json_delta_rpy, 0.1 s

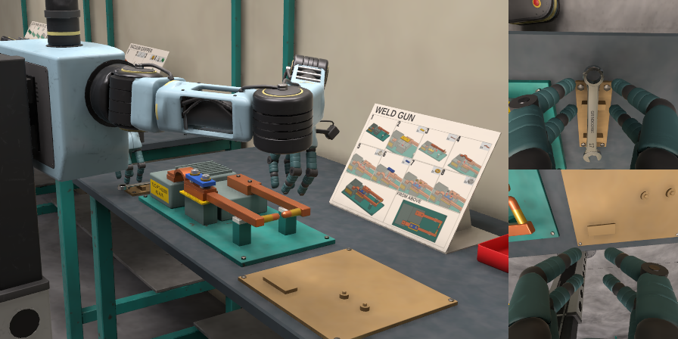R 374 -288 197, -17 4 -98, -20 -98 0, 25, tips 19 -21 131, 19 21 132, -19 20 131, -19 -20 131. L 410 430 41, 0 0 -100, 10 99 0, 40, tips 19 28 131, 19 -28 131, -19 -28 131, -19 29 131. Base. Camera -527 -1288 611, 61 75 -27, 78 -63 1

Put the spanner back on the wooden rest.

{"left": {"position": {"x": -0.3, "y": 0.0, "z": -3.8}, "rotation": {"roll": -0.6, "pitch": 0.1, "yaw": -0.3}}}
